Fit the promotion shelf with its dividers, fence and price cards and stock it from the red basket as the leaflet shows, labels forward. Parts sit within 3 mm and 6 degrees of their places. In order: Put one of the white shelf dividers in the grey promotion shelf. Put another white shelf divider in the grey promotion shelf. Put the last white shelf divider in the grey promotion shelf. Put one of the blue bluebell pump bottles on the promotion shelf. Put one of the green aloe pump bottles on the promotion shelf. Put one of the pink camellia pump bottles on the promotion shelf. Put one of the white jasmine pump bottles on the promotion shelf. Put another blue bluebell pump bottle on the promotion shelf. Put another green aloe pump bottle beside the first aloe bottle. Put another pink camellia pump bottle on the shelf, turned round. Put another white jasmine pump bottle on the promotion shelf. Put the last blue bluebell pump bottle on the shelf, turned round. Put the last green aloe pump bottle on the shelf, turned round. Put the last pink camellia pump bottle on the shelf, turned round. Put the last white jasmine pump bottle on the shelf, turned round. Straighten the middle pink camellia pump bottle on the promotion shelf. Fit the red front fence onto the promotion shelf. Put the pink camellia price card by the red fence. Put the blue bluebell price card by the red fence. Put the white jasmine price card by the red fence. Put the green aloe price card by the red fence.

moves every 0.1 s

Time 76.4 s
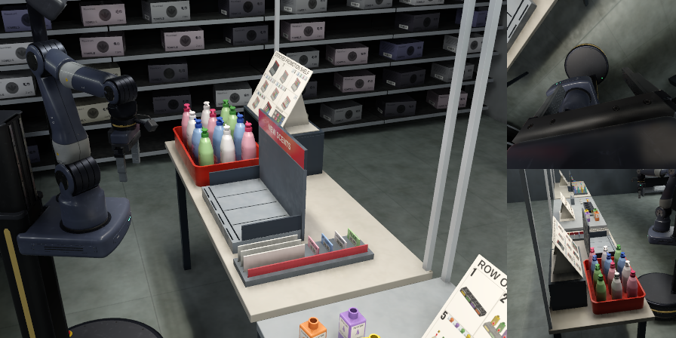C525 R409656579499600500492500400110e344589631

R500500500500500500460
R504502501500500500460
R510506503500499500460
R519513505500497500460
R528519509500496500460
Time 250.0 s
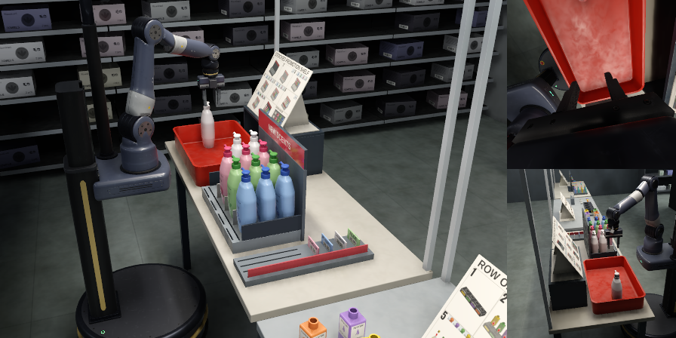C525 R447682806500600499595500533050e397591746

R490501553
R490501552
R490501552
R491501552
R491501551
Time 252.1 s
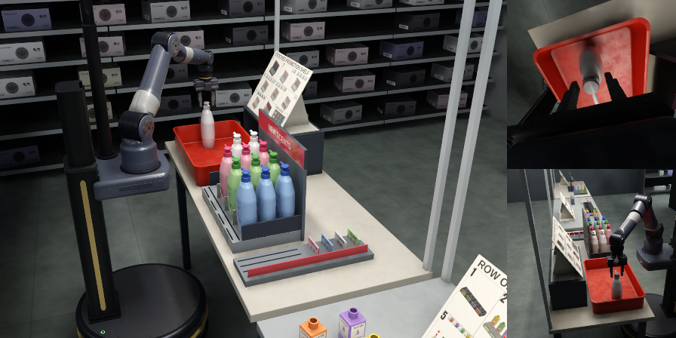C525 R437702857500600500594500535050e406612785

R500510499
hold
hold
R499499499500500500466
hold
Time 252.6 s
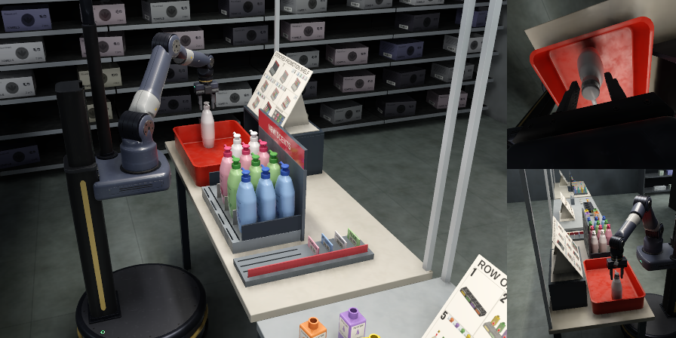C525 R437704857500600500594500535050e406613786

hold
R500499498
hold
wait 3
R500499499
hold
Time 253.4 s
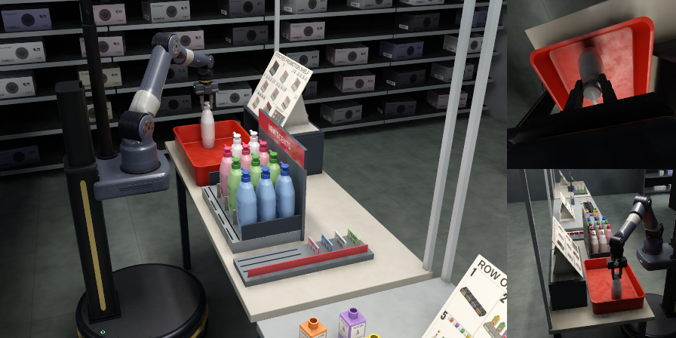C525 R437704857500600500594500535031e406613786

R500499498
hold
hold
hold
R500493498
R500485498
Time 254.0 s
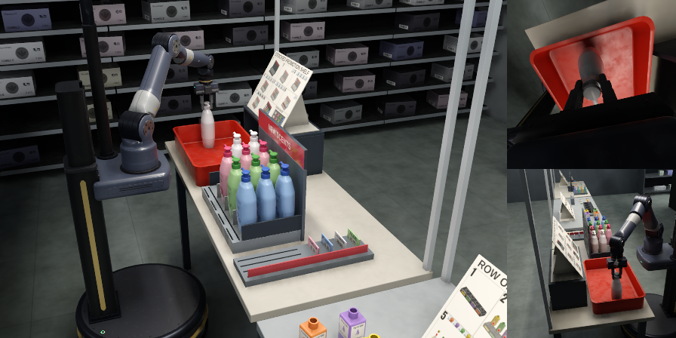C525 R437704856500600500594500535031e406613785

R500472499
R500461500
R500453500
R500451500
R499457498
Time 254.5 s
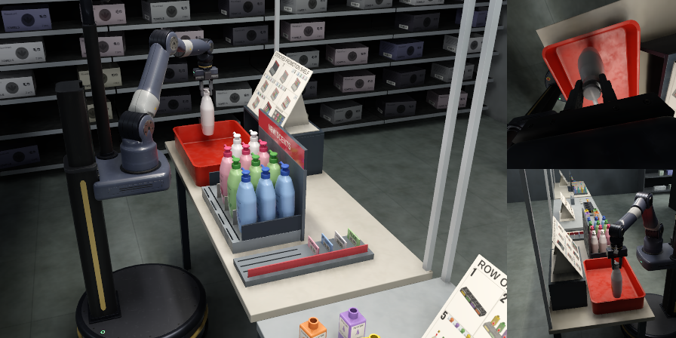C525 R437685857500600499594501535031e404609781

R499465495501502499500
R499475488501507500500
R499482478501512500500
R499490467500518500500
R498495459499524500500
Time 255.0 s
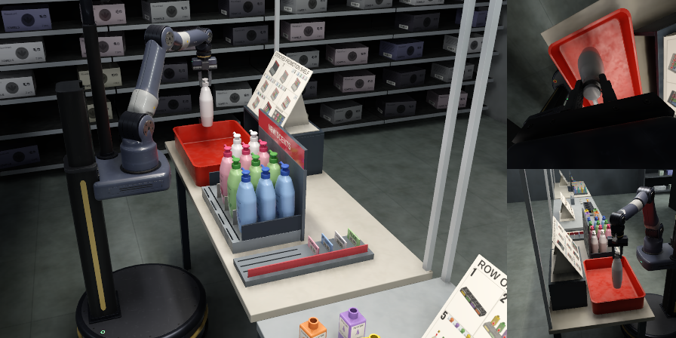C525 R437673848500600501598500518031e402602772

R498497453499528500500
R498497448500531500500
R498497446500532501500
R497497445499532501500
R498497447499531500500
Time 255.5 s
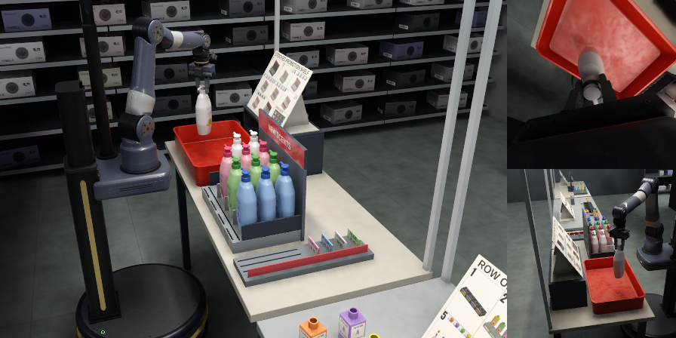C525 R437674820500600500592500461031e395592751

R498498447500532500500
R498498445500533500500
R498497445499532501500
R499498446499532501500
R499498445500533500500
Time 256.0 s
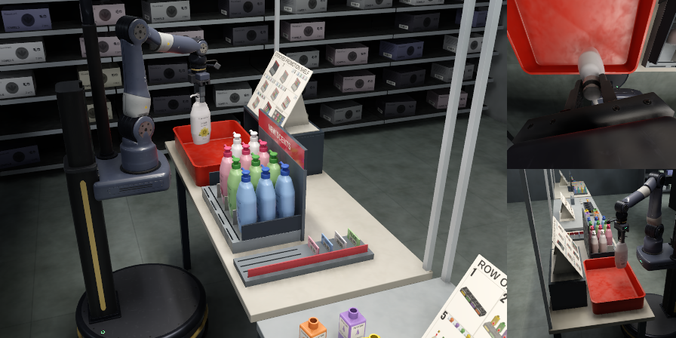C525 R436675791500600500552500415031e384588732

R498498445500533500500
R498497445500532500500
R499498447499532500500
R499498447499532500500
R500498446500532500500
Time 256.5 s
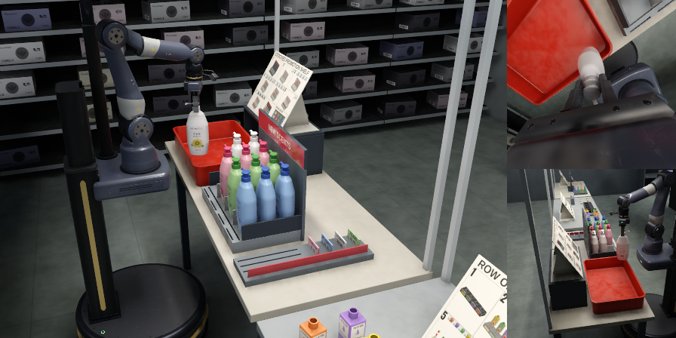C525 R436675765500600500499500400031e368589721

R502498446500532500500
R509497448499533501500
R518497450499534501500
R527497454499534500500
R533496458499532500500
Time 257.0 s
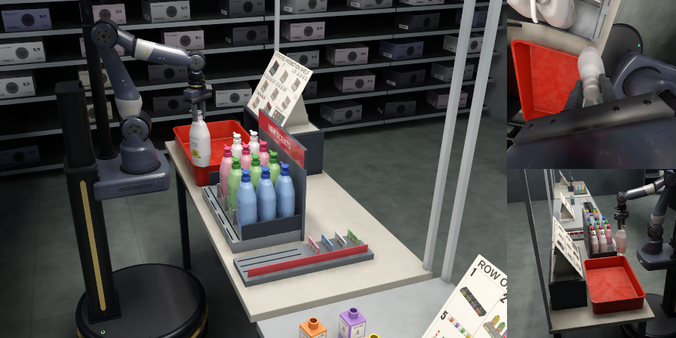C525 R441676737500600500439500420031e364589727

R536496461500530500500
R534498465500528500500
R528503471500523500500
R522510478500517500500
R515518486499511500500
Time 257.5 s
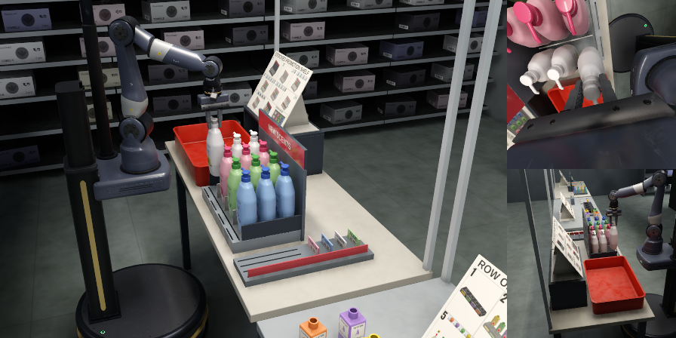C525 R458678718500600501407500463031e381588728

R508522493499505500500
R503519498
R501512500
R501505500
hold
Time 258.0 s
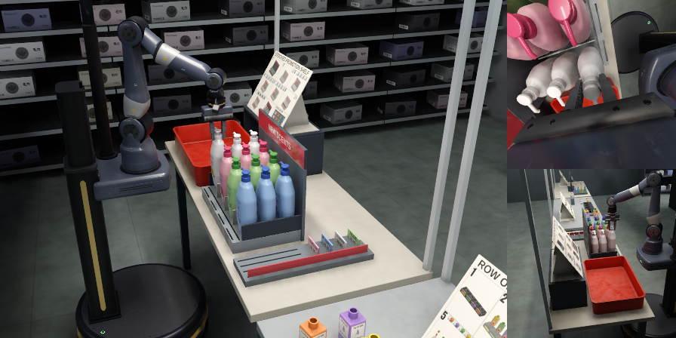C525 R461687716500600500405500467031e388588727

R500497500501501500500
hold
R500498500500500500500
hold
R501502499
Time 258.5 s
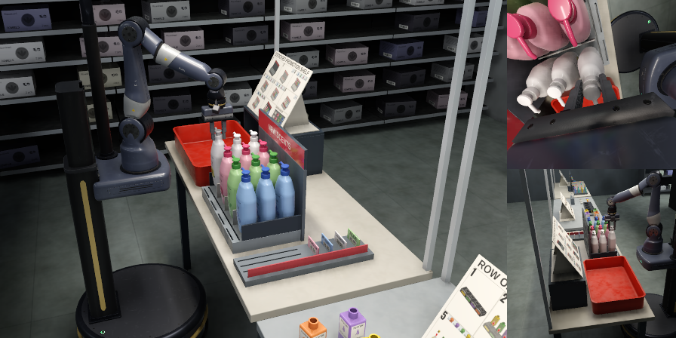C525 R461688716500600500405500468031e388588727

R502507499
R502511499
R501511499
R500510499
R499509500500500500519
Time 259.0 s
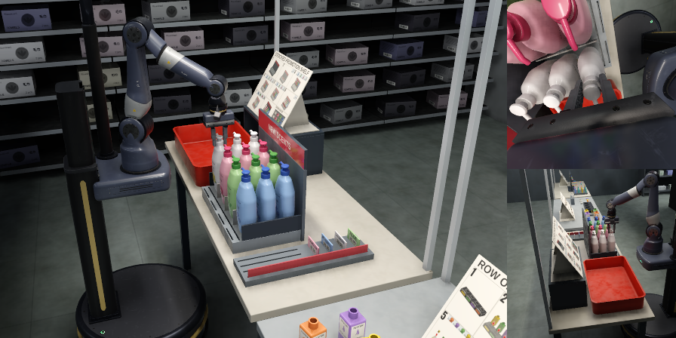C525 R462694716500600500405500468031e393589726

R499505500
hold
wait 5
R500500500
hold
R500500501
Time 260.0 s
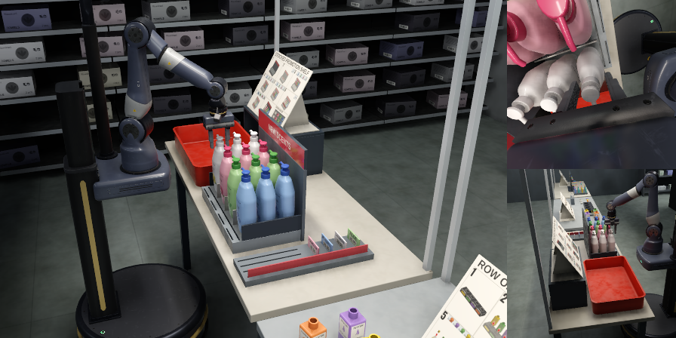C525 R462696716500600500405500468050e394589726

hold
hold
R500493499
R500484499
R500473499
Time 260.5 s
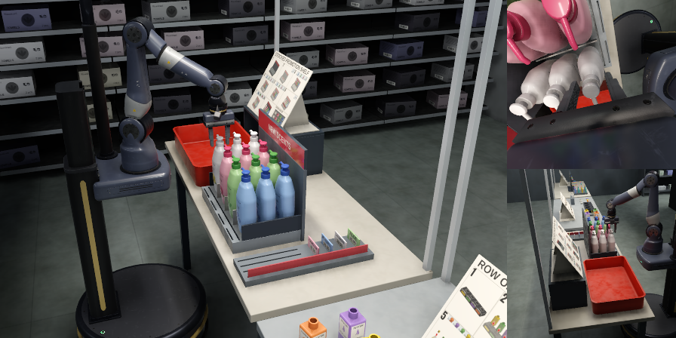C525 R462692716500600500405500468050e392588727

R502468498
R510474492
R519485485
R529493477
R534498473
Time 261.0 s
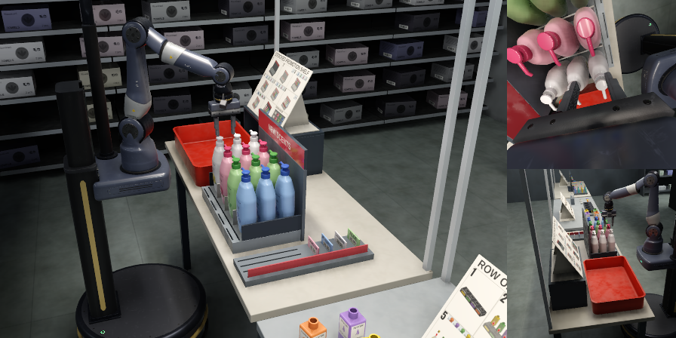C525 R470681710500600500405500468050e394589725

R536501471
R535502471
R528507477
R519514484
R509522492
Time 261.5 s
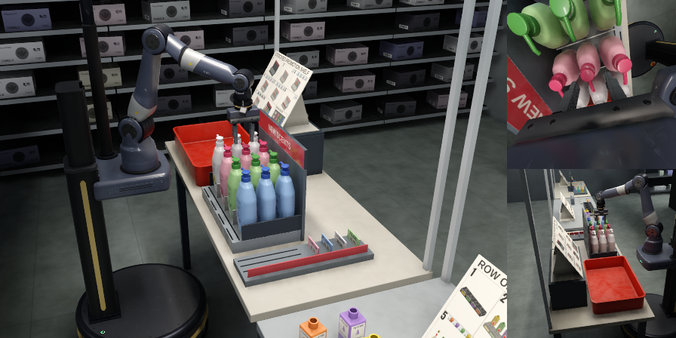C525 R486684698500600500405500468050e412594719

R503527497
R500525500
R499519501
R499509500
R499503500
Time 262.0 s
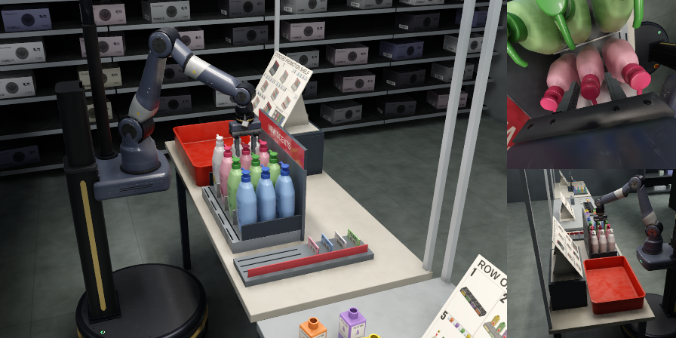C525 R487696697500600500405500468050e417596717

hold
hold
R500497499
R501495499500500500466
hold
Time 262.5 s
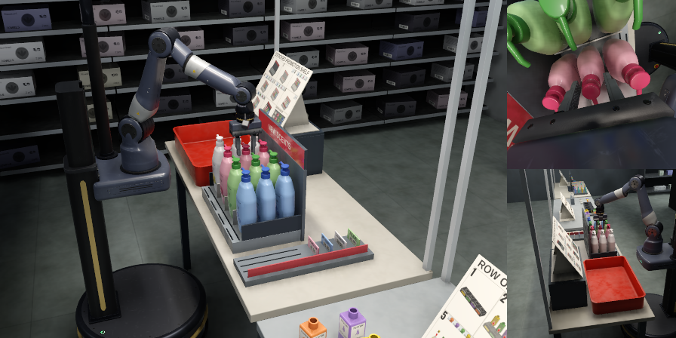C525 R488695697500600500405500468041e417596717

R500499500
hold
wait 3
R500496500
R500494500
R499495501
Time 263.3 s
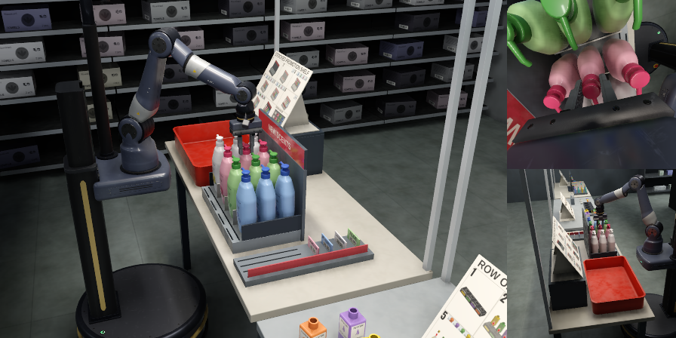C525 R488694697500600500405500468031e417596717

R499499501
R499502501
R499502501500500500519
hold
R499502500
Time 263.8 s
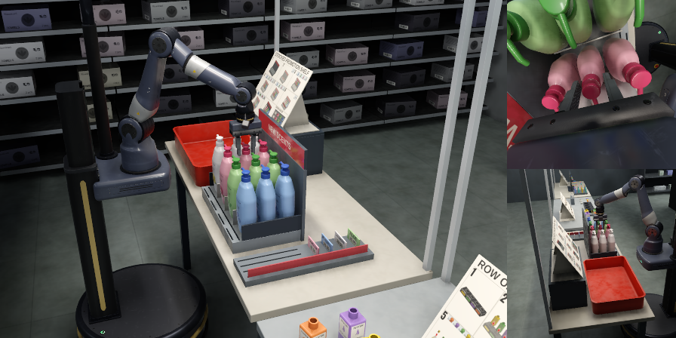C525 R488695697500600500405500468048e417596718

hold
hold
hold
R500494500
R500487500
R499478500
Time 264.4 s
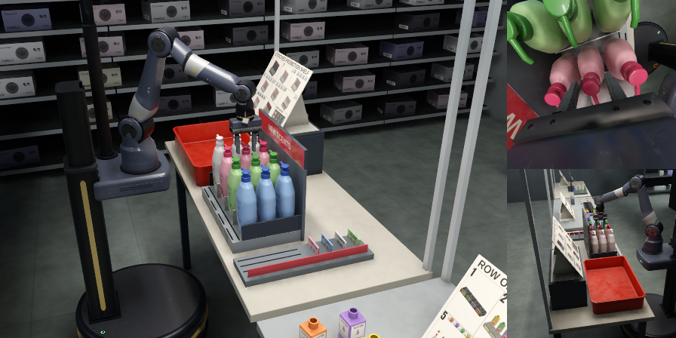C525 R488692697500600500405500468050e416596718

R500471500
R500468500
R500469500
R499476500
R499484500
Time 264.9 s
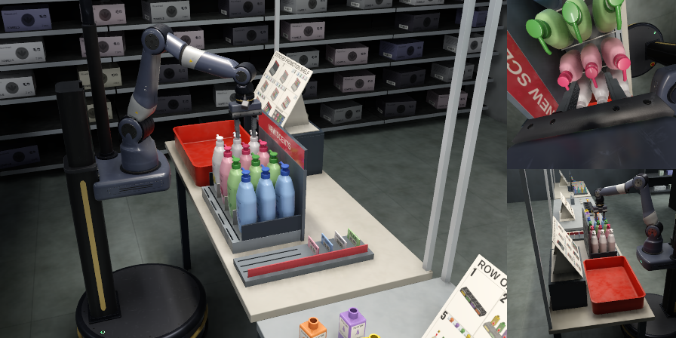C525 R487676697500600500405500468050e410593719

R500492500
hold
hold
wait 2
B499496500
B498489500
